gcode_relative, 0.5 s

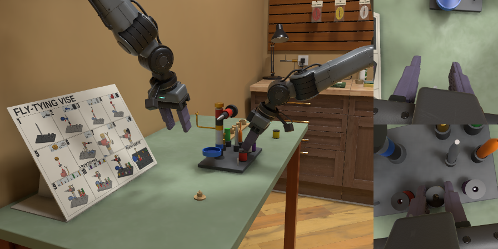R 216 17 51, 33 33 -88, 71 -71 0, 26. L 94 298 179, 26 -33 -91, -80 -60 0, 44. Base. Camera -839 594 424, 92 -32 -24, -33 -94 -3

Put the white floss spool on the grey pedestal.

T1 G91 G1 X-0.8 Y-0.9 Z-6.5 A0.0 B0.0 C0.0 S20.7
